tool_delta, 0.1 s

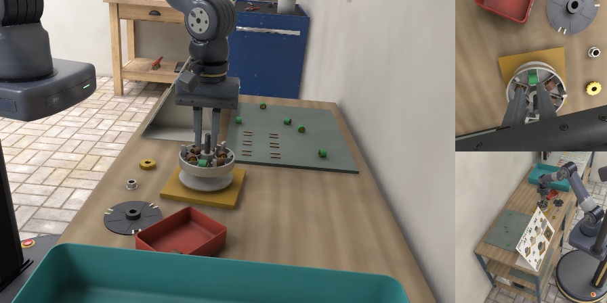R -20 323 709, 1 100 0, -100 1 6, 19. Base. Camera 445, 3 44 90, 100 -7 0

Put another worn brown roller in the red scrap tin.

R494491495500500464500
